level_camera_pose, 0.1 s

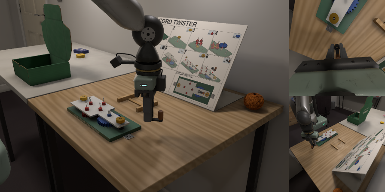R 7 321 644, 0 100 0, 21 0 98, 17. Camera 383, -1 38 93, 100 2 0
R502580411500600500521500598017

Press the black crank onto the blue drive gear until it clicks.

R495579415500600500535500594000
